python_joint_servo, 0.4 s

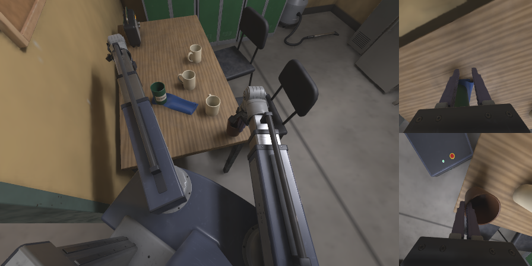R joints -31 31 39 0 -90 61, 456 70 104, 0 0 -100, 50 87 0, 4. L joints 55 124 134 0 -90 -117, 432 707 103, 0 0 -100, 89 47 0, 30. Torso joints 592. Camera 16 35 785, 41 25 -88, 51 -86 0
right.servo_j([-0.534, 0.031, 0.039, -0.004, -1.568, 1.058])
right.gripper.move(0.004)
left.servo_j([0.953, 0.124, 0.134, 0.001, -1.573, -2.040])
left.gripper.move(0.030)
torso.move(0.592)

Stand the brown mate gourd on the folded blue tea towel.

right.servo_j([-0.533, 0.031, 0.039, -0.003, -1.567, 1.057])
right.gripper.move(0.000)
torso.move(0.603)
